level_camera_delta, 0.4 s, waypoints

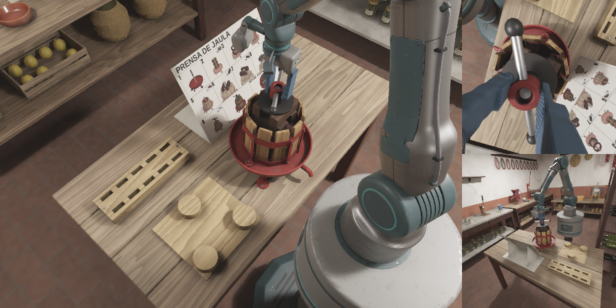R 109 717 700, 0 100 0, -81 0 59, 39. Base. Camera 1029, 0 83 55, 100 1 0

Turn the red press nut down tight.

R502500504501520500463
